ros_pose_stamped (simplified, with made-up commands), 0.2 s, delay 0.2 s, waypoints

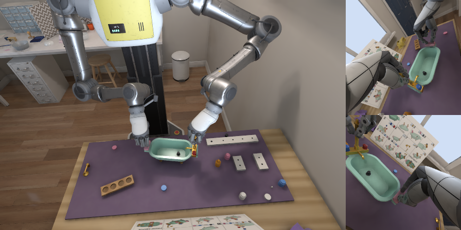R 470 40 125, 0 0 -100, 100 8 0, 2, tips 16 37 134, 17 63 135, 7 47 80, -11 44 71. L 509 252 170, 6 -7 -100, -64 77 -9, 0, tips 17 -43 134, 25 -57 135, 6 -56 135, -11 -47 60. Base. Camera 947 163 780, -69 1 -72, 6 100 -5
right_pose: {position: {x: 0.4704, y: 0.0400, z: 0.1250}, orientation: {x: 0.677, y: 0.736, z: 0.002, w: 0.001}}
right_gripper: {position: 0.0016}
right_thumb: {thumb_x: 0.0164, thumb_y: 0.0374, thumb_z: 0.1342}
right_index: {index_x: 0.0172, index_y: 0.0630, index_z: 0.1348}
right_middle: {middle_x: 0.0069, middle_y: 0.0474, middle_z: 0.0800}
right_ring: {ring_x: -0.0105, ring_y: 0.0436, ring_z: 0.0709}
left_pose: {position: {x: 0.5088, y: 0.2523, z: 0.1701}, orientation: {x: -0.339, y: 0.940, z: -0.040, w: 0.015}}
left_gripper: {position: 0.0000}
left_thumb: {thumb_x: 0.0173, thumb_y: -0.0432, thumb_z: 0.1343}
left_index: {index_x: 0.0254, index_y: -0.0571, index_z: 0.1353}
left_middle: {middle_x: 0.0064, middle_y: -0.0558, middle_z: 0.1350}
left_ring: {ring_x: -0.0109, ring_y: -0.0469, ring_z: 0.0604}
base: {forward: 0.0000, left: 0.0000, turn_left: 0.000}

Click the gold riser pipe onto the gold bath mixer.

right_pose: {position: {x: 0.4706, y: 0.0402, z: 0.1244}, orientation: {x: 0.677, y: 0.736, z: 0.002, w: 0.001}}
right_gripper: {position: 0.0031}
right_thumb: {thumb_x: 0.0167, thumb_y: 0.0373, thumb_z: 0.1340}
right_index: {index_x: 0.0170, index_y: 0.0635, index_z: 0.1348}
right_middle: {middle_x: 0.0069, middle_y: 0.0473, middle_z: 0.0800}
right_ring: {ring_x: -0.0105, ring_y: 0.0436, ring_z: 0.0710}
left_pose: {position: {x: 0.5090, y: 0.2522, z: 0.1720}, orientation: {x: -0.340, y: 0.939, z: -0.046, w: 0.013}}
left_thumb: {thumb_x: 0.0177, thumb_y: -0.0500, thumb_z: 0.1319}
left_index: {index_x: 0.0250, index_y: -0.0532, index_z: 0.1341}
left_middle: {middle_x: 0.0060, middle_y: -0.0536, middle_z: 0.1330}
left_ring: {ring_x: -0.0108, ring_y: -0.0464, ring_z: 0.0607}
base: {forward: -0.0003, left: 0.0001, turn_left: 0.000}
